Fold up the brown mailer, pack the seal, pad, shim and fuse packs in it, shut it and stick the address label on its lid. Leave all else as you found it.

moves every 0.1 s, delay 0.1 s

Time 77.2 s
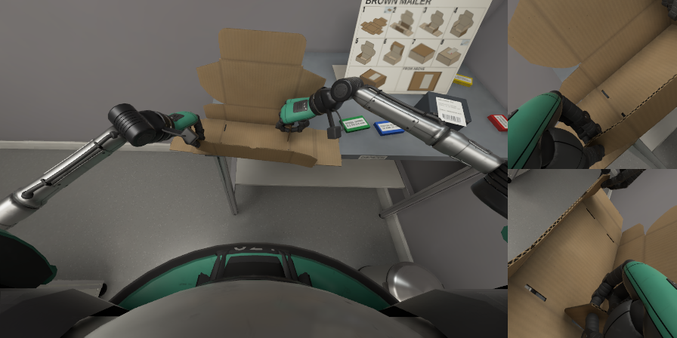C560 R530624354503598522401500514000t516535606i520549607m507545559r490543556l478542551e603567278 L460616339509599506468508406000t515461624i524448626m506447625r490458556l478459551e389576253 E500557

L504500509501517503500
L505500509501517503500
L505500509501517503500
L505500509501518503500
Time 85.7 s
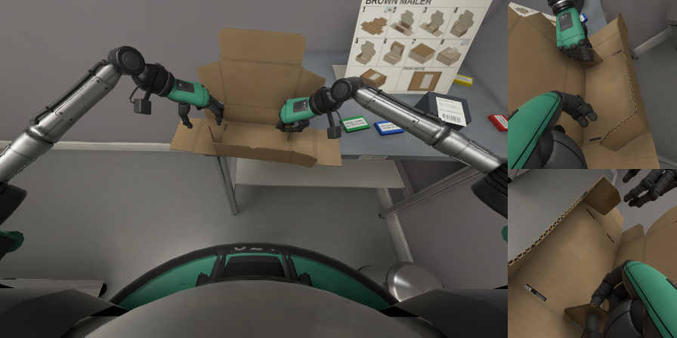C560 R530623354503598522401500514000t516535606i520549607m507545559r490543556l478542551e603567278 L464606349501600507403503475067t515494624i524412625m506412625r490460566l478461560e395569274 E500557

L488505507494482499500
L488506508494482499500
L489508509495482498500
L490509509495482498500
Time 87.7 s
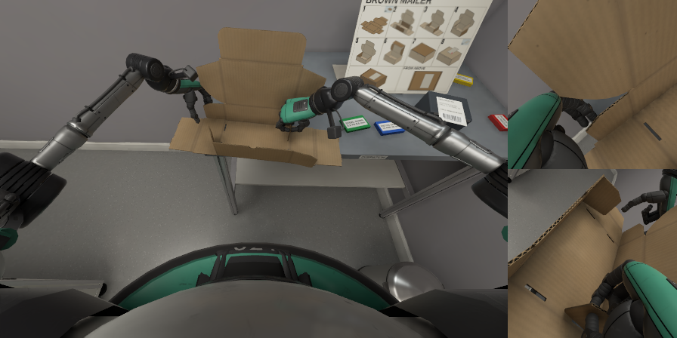C560 R530623354503598522401500514000t516535606i520549607m507545559r490543556l478542551e602567277 L460618373517597485470491405067t515494624i524412625m506412625r490460566l478461560e406573282 E500557

L500502502
hold
hold
hold
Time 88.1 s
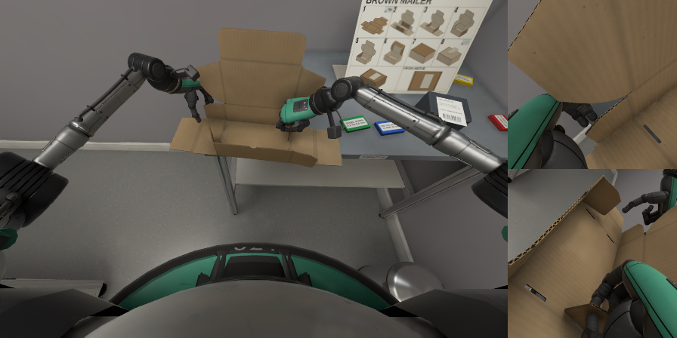C560 R530623354504598522401500514000t516535606i520549607m507545559r490543556l478542551e603567278 L460618373517597486470491405067t515494624i524412625m506412625r490460566l478461560e406573282 E500557

L501502502
hold
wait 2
L499502489501500500500
L498503476503500499500
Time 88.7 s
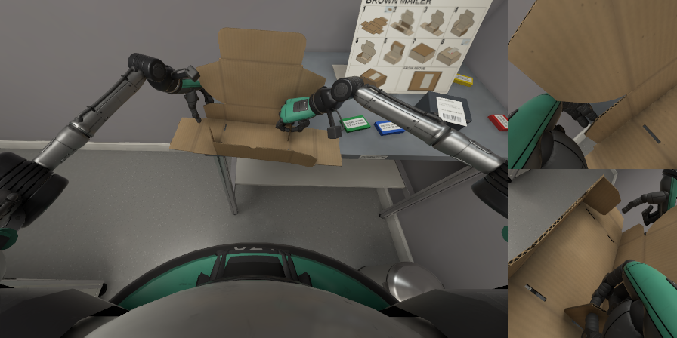C560 R530623354503598522401500514000t516535606i520549607m507545559r490543556l478542551e603567278 L460618373517597486470491405067t515494624i524412625m506412625r490460566l478461560e406573282 E500557

L499504470504500499500
L504503473505500498500
L510504476505500498500
L516504478506501498500
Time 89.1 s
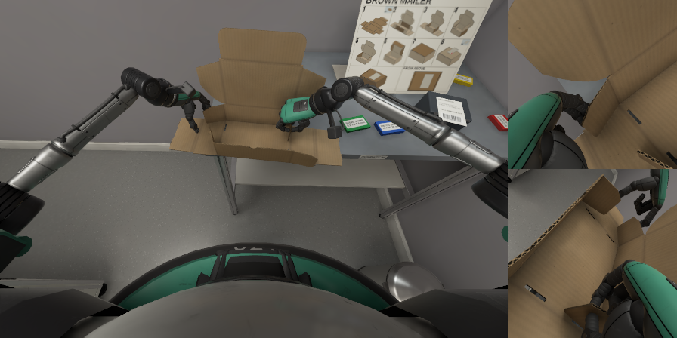C560 R530623354503598522401500514000t516535606i520549607m507545559r490543556l478542551e603567278 L460619362519598492470498405068t515494624i524410625m506412625r490460566l478461560e397575272 E500557

L520504482506501498500i500503501e494502486
L524504486506500498500
L527504492507500501500i500503501
L529505497509500504500i500503500
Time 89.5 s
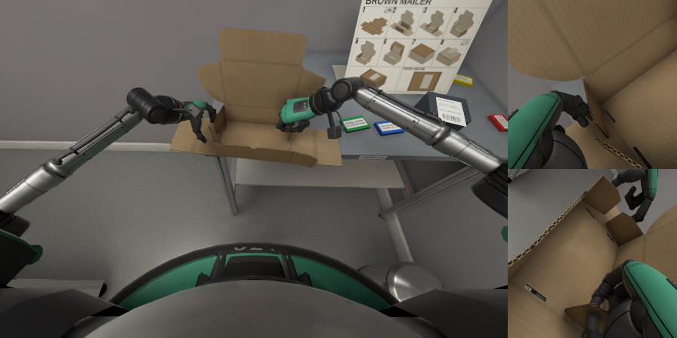C560 R530624354503598522401500514000t516535606i520549607m507545559r490543556l478542551e603567278 L467620354521598501470508405068t515494624i523411626m506412625r490460566l478461560e395576265 E500557

L529504502510500505500i502501500
L528504506509500505500
L522503510508499505500i502499500
L518502512507499505500i502498500
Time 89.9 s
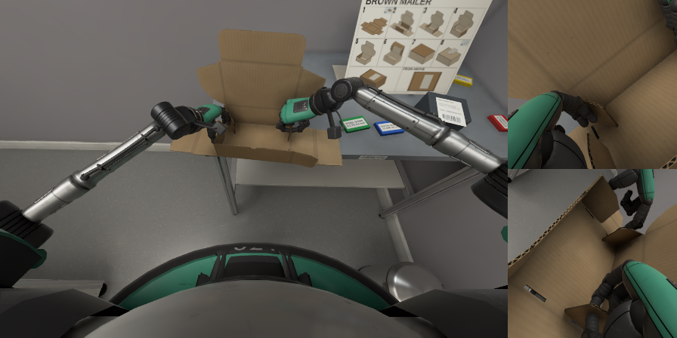C560 R530624354503598522401500514000t516535606i520549607m507545559r490543556l478542551e603567278 L477621354516598514470519406066t514494624i523415626m506412625r490460566l478461560e400582265 E500557

L513502511505499504500
L508502509t501500500i500498499
L500502503499500500500
L492501497497501498500i499499500
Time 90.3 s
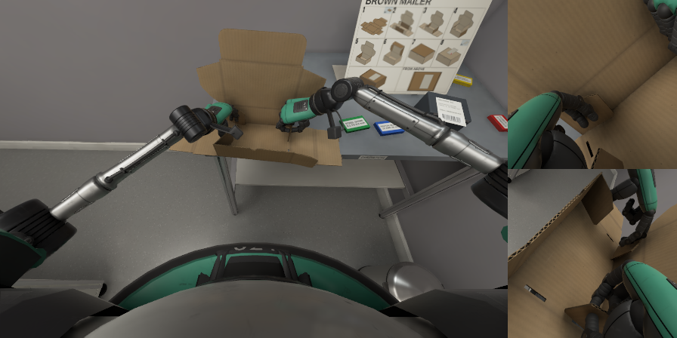C560 R530624354503598522401500514000t516535606i520549607m507545559r490543556l478542551e603567278 L482622357511597522471524408067t515494624i525413626m506413625r490460566l478461560e406586267 E500557

L482500493493501496500m500498500
L475499493489501494500m500498500
L469499498487501494500m500499500
L467498503487502494500t501496500i500502500m500503500
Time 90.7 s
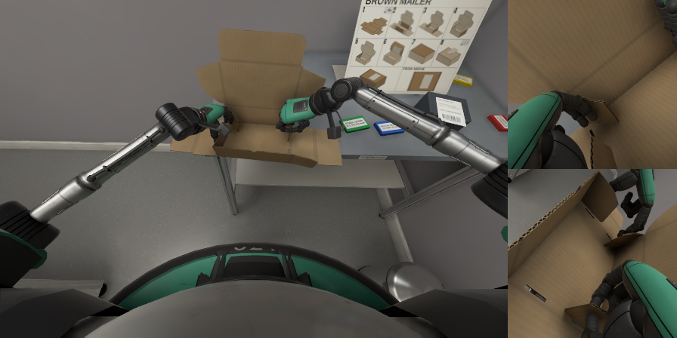C560 R530624354503598522401500514000t516535606i520549607m507545559r490543556l478542551e603567278 L476621353516598513471518406068t515494624i524412626m506411625r490460566l478461560e400582265 E500557

L471498503491501496500t500494500i500508500m500509500
L477498499497501498500i500510500m500510500
L480501496503506498500t500495500i500505500m500505500
L480501495507512496500t500496500i500503500m500503500
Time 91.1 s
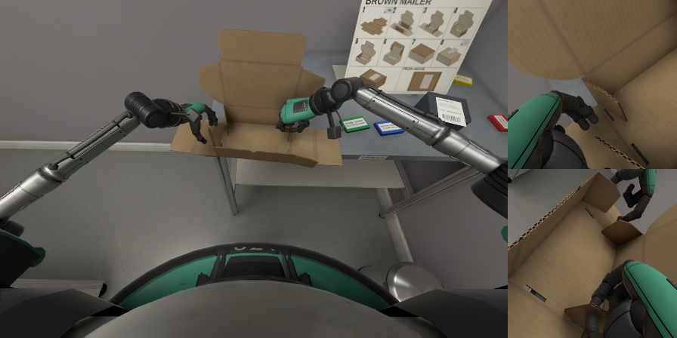C560 R530624354504598522401500514000t516535606i520549607m507545559r490543556l478542551e603567277 L464620352522598502469508405055t515489624i524419626m506419625r490460566l478461560e392575263 E500557

L479501496510515495500t499500500i500501500m500501500
L479501496511515495500t500495500i500504500m500504500r500500499l501500499
L479501496510515494500t500498500i500501500m500501500r500500501l501500500
L480501495510515494500t500496500i500502500m500502500r499500500
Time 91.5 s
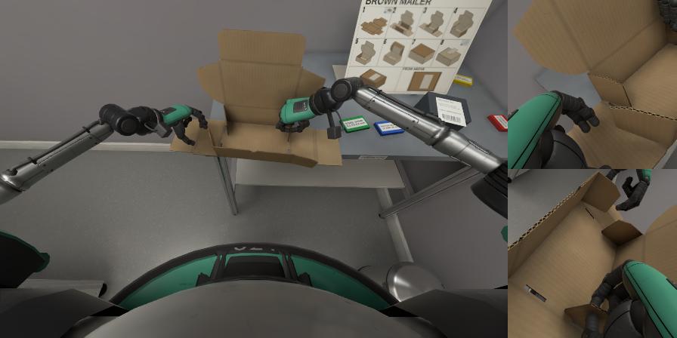C560 R530624354504598522401500514000t516535606i520549607m507545559r490543556l478542551e603567278 L456620350529595510453523415049t515486624i524422626m506422625r490460566l479461560e384568256 E500557

L479501497510515495500t499500500i500499500m500499500r500500501
L480501497511515495500t500501500
L480500497511515494500t500501500
L480501496511515494500e506516490
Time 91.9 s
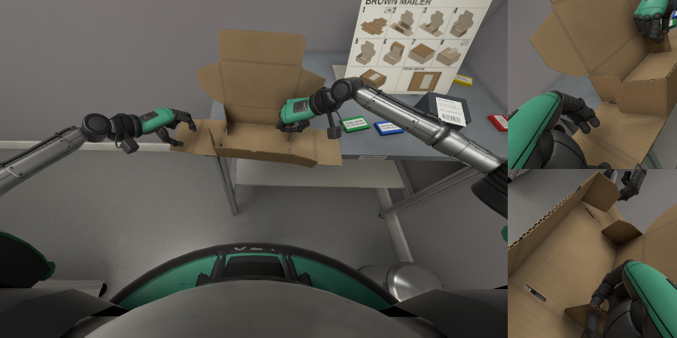C560 R530624354503598522401500514000t516535606i520549607m507545559r490543556l478542551e603567278 L447620348539591517439539430046t515484624i524423626m506423625r490460566l479461560e381566251 E500557

L480501496511515494500e508516495
L480502497511516494500
L481504497510516495500
L482508497510515495500
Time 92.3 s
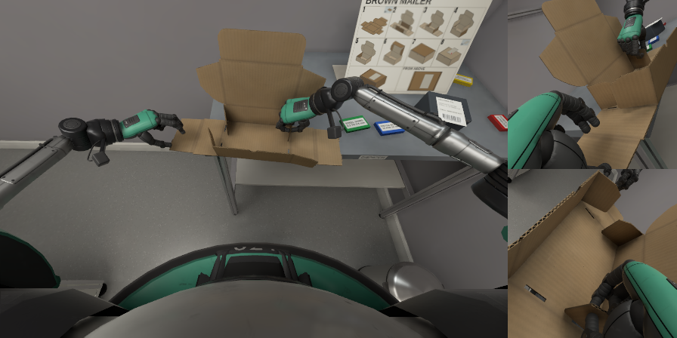C560 R530623354504598522401500514000t516535606i520549607m507545559r490543556l478542551e603567278 L438619346550584522431554452047t515484624i524422626m506423625r490460566l479461560e384572248 E500557

L486513499508512496500
L492518500506509497500
L497521501503505499500
L500521502
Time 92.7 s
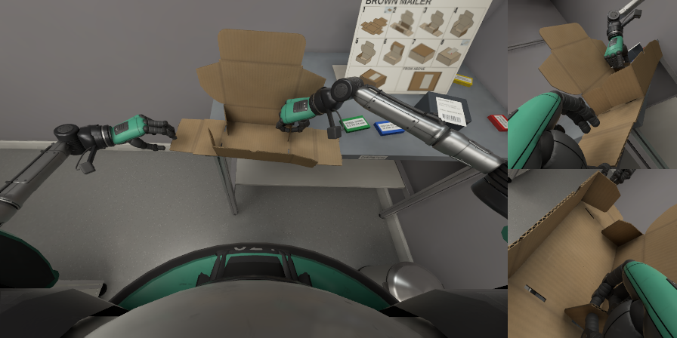C560 R530624354504598522401500514000t516535606i520549607m507545559r490543556l478542551e603567278 L432623344560577523428564472047t515484624i524422626m506423625r490460566l479461560e390578252 E500557

L501514502
hold
hold
hold
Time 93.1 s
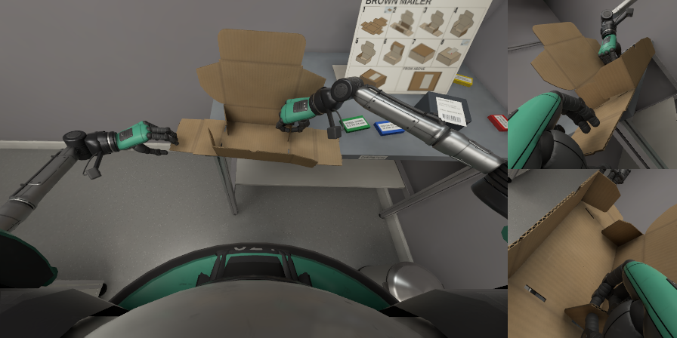C560 R530624354504598522401500514000t516535606i520549607m507545559r490543556l478542551e603567278 L432629344560577522428564473047t515484624i524422626m506423625r490460566l479461560e392580253 E500557

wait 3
L500500503
hold
L500501502
hold
L502501503
L509501505
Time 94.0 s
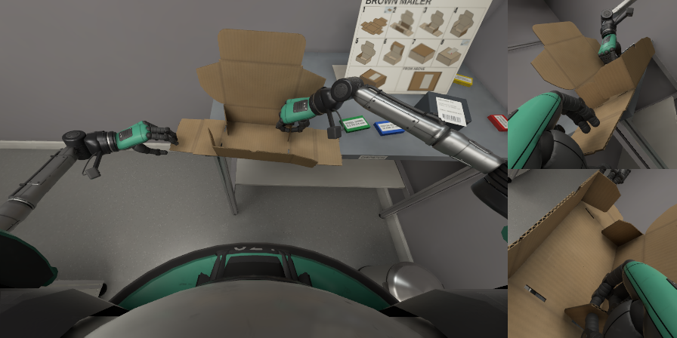C560 R530624354504598522401500514000t516535606i520549607m507545559r490543556l478542551e603567278 L432629344560577522428564473047t515484624i524422626m506423625r490460566l479461560e392580253 E500557

L516501506
L520501507
L519499507500499500500e501501501
L513491505499499501500
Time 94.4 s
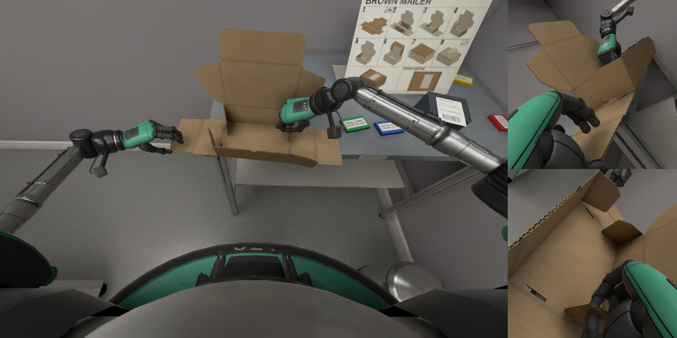C560 R530624354504598522401500514000t516535606i520549607m507545559r490543556l478542551e603567278 L437629345560577522428564473047t515484624i524422626m506423625r490460566l479461560e393581254 E500557

L506482504498500504500
L504476503498503505500
L506472503498506504500
L511469503498509504500
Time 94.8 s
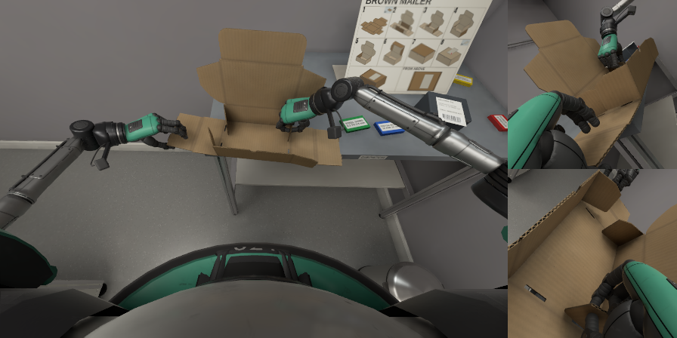C560 R530623354503598522401500514000t516535606i520549607m507545559r490543556l478542551e603567278 L441622346557580521425560473048t515485624i524422626m506423625r490460566l479461560e390578254 E500557

L516466503498511505500
L522466503499512504500t500499500
L528466503499512503500t500498500e502490520
L534470503499512502500e506493523
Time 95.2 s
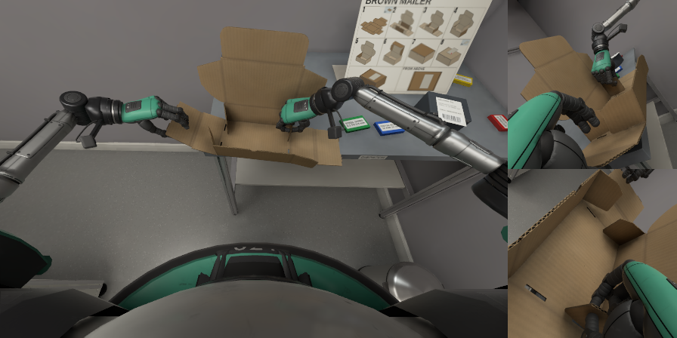C560 R530624354503598522401500515000t516535606i520549607m507545559r490543556l478542551e603567277 L446608346554583511418555483048t515485624i524422626m506423625r490460566l479461560e389573259 E500557

L537474504499512502500
L539480504499511501500
L540485505499510500500t501497500
L540491505500509500500
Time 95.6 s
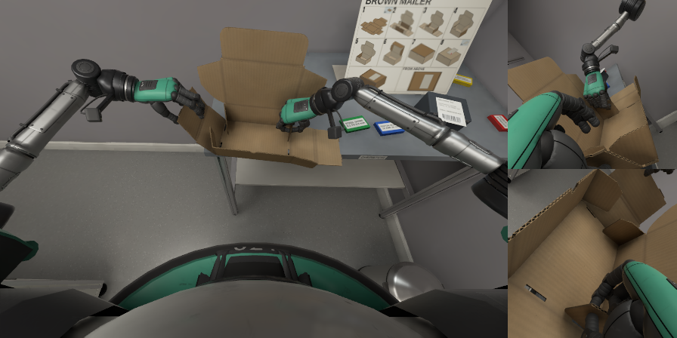C560 R530624354503598522401500515000t516535606i520549607m507545559r490543556l478542551e603567277 L459598346553585502415553496048t515485624i524422626m506423625r490460566l479461560e393572269 E500557

L540494505500508500500t500497500
L538498504500507500500
L535503503500506500500t499497500e518502516
L531509504e516503512
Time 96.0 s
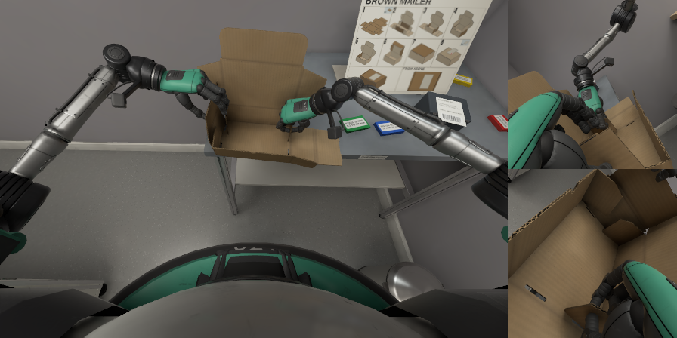C560 R530624354503598522401500515000t516535606i520549607m507545559r490543556l478542551e603567278 L477594346552585495415552508047t516484624i524422626m506423625r490460566l479461560e402573278 E500557

L529515504e515506508
L524521503500500499500e513509504
L519524501t498495500
L511518501
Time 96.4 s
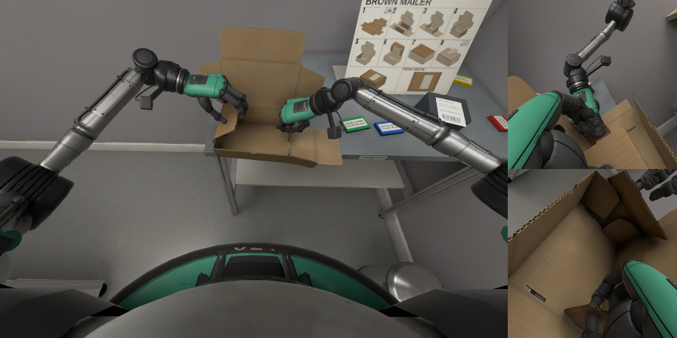C560 R530624354504598522401500515000t516535606i520549607m507545559r490543556l478542551e603567278 L488598346552585493415552511049t516486625i524422626m506423625r490460566l479461560e408575282 E500557

L506511502499500500500t498496500
hold
hold
L496488498t499502500
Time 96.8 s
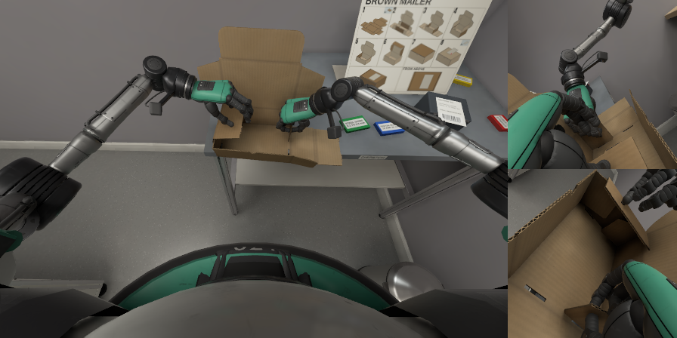C560 R530624354504598522401501514000t516535606i520549607m507545559r490543556l478542551e603567278 L491601346552585493415552511043t515480624i524422626m506423625r490460566l479461560e409576282 E500557

L491471493t499503500
L485462488t500504500
L482467485499499499500t501500500i500503500m500503500
R502517499 L484480489497493501500t501495500i500502500m500502500r500500499l500500499
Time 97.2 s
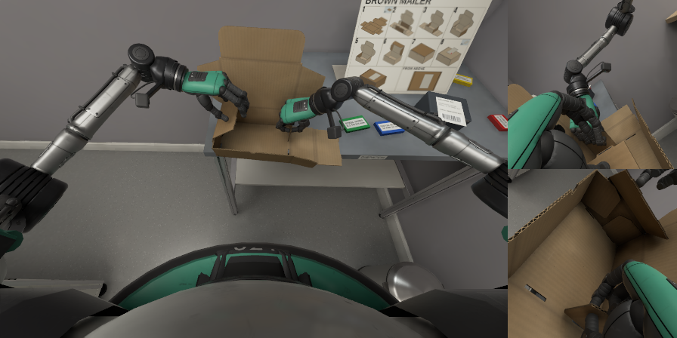C560 R530623354504598522401500514000t516535606i520549607m507545559r490543556l478542551e602567278 L487591343552585493415552510045t514482624i524422626m506423625r490460566l479461560e404574280 E500557

L488494496495487502500t501498500i500502500m500502500r499500500l500501500
L491501500494483503500
L492503500494483503500e479490481
L492503500494483504500
